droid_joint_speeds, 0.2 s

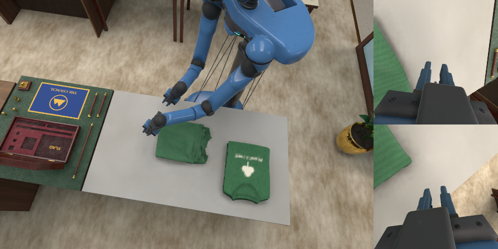R joints -41 15 105 -26 -109 -4, 483 16 100, 37 -22 -90, 49 -78 39, 22. L joints -1 28 84 12 -90 37, 677 158 100, 37 -22 -90, 48 -78 39, 22. Torso joints 611. Base. Camera 705 680 1396, -20 -33 -92, -90 43 4

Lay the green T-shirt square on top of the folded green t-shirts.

[0.06, 0.12, -0.20, 0.24, 0.08, -0.13, 0.40, 0.05, 0.05, -0.08, -0.20, -0.13, 0.16, 0.40, 0.000, 0.001, -0.002, 0.00]
